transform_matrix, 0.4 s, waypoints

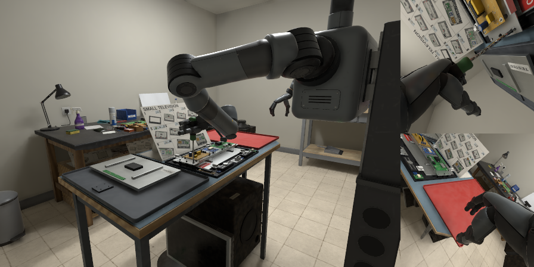R 447 -535 184, 0 0 -100, 86 51 0, 63, tips 16 7 123, 27 86 125, 6 86 125, -16 86 121. L 547 236 179, 36 91 -18, -90 39 18, 29, tips 16 6 123, 24 -40 68, 6 -39 65, -13 -40 59. Base. Camera -131 809 370, 67 -71 -22, -73 -69 -1
right matrix: -0.513 0.858 0.000 0.447 0.858 0.513 0.005 -0.535 0.004 0.002 -1.000 0.184; gripper: 0.063; thumb: 0.016 0.007 0.123; index: 0.027 0.086 0.125; middle: 0.006 0.086 0.125; ring: -0.016 0.086 0.121
left matrix: -0.235 -0.901 0.364 0.547 -0.098 0.394 0.914 0.236 -0.967 0.179 -0.181 0.179; gripper: 0.029; thumb: 0.016 0.006 0.123; index: 0.024 -0.040 0.068; middle: 0.006 -0.039 0.065; ring: -0.013 -0.040 0.059
base: 0.000 0.000 0.000

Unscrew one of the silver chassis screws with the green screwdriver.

right matrix: -0.518 0.856 0.008 0.446 0.856 0.518 -0.001 -0.535 -0.005 0.007 -1.000 0.184; gripper: 0.062; thumb: 0.017 0.008 0.123; index: 0.027 0.085 0.125; middle: 0.006 0.087 0.125
left matrix: -0.211 -0.964 0.162 0.535 -0.141 0.194 0.971 0.234 -0.967 0.181 -0.177 0.177; gripper: 0.030; thumb: 0.017 0.006 0.124; index: 0.024 -0.041 0.066; middle: 0.006 -0.041 0.060
